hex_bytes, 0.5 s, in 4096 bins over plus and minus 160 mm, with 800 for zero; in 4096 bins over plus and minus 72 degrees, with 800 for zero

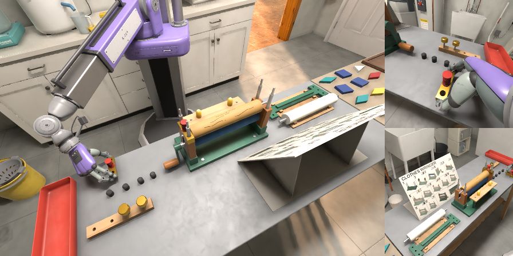R -342 555 304, 43 88 20, 41 0 -91, 78, tips 14 2 122, 24 95 122, 6 95 123, -8 28 64, -17 31 57. Base. Camera 586, -6 76 65, 100 7 0

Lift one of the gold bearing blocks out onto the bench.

7D47FD835800800800520800800800800800800800800800800800800800800800800800800
